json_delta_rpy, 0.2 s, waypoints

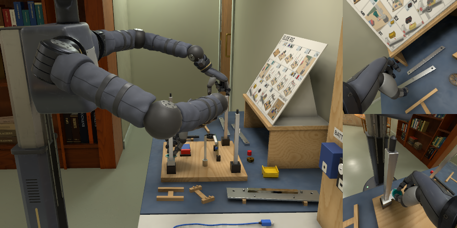R 373 -72 898, -33 -25 -91, -67 74 4, 2, tips 15 35 124, 16 59 125, 6 44 74, -10 40 66, -21 39 59. L 595 346 973, 0 0 -100, -100 3 0, 35, tips 15 -12 124, 15 -81 125, 7 -44 74, -10 -40 66, -21 -39 60. Base. Camera 362 -1112 1362, 1 95 -30, 100 -2 -2

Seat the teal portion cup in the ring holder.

{"right": {"position": {"x": -0.3, "y": -0.9, "z": -2.1}, "rotation": {"roll": 0.0, "pitch": 0.0, "yaw": -2.9}, "grip": 0.04, "thumb": {"thumb_x": -1.5, "thumb_y": -1.3, "thumb_z": 0.4}, "index": {"index_x": -0.1, "index_y": 0.3, "index_z": 0.0}, "middle": {"middle_x": -0.1, "middle_y": -0.1, "middle_z": 0.2}, "ring": {"ring_x": -0.1, "ring_y": 0.1, "ring_z": 0.2}, "little": {"little_x": 0.5, "little_y": 0.1, "little_z": -0.7}}, "left": {"position": {"x": 0.4, "y": -0.1, "z": 0.0}, "thumb": {"thumb_x": 0.1, "thumb_y": -0.1, "thumb_z": 0.0}, "index": {"index_x": 0.0, "index_y": -0.2, "index_z": 0.0}, "middle": {"middle_x": 0.0, "middle_y": 0.0, "middle_z": 0.1}, "ring": {"ring_x": 0.0, "ring_y": 0.0, "ring_z": 0.1}, "little": {"little_x": 0.6, "little_y": -0.3, "little_z": 0.2}}}
